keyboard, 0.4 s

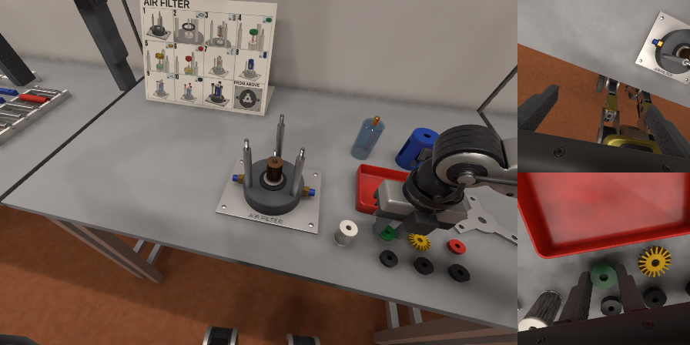R 256 403 190, 0 100 0, 97 0 -23, 31. L -204 113 233, 0 100 0, 100 0 -9, 110. Base. Head 5 50. Camera 427, 0 77 64, 100 0 0

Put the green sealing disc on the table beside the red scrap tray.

R> a1 f3 x6
